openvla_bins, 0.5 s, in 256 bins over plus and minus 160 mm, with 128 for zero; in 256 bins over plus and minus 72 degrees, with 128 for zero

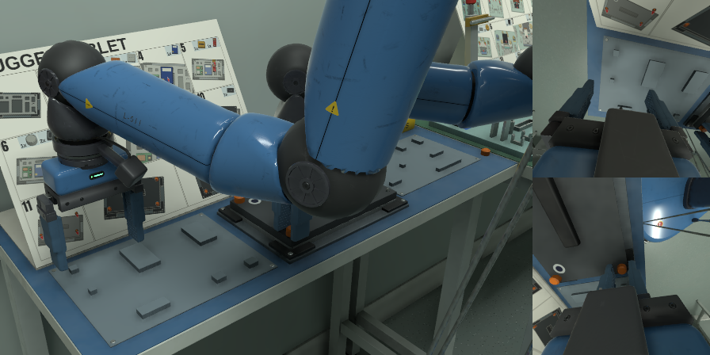R 36 69 849, -1 90 44, 63 35 -69, 26. L -215 85 760, -1 89 45, 78 -28 57, 94. Base. Camera 487, 0 -89 -45

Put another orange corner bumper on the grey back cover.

129 122 126 128 128 128 80 128 128 128 128 128 128 255 128 128 128
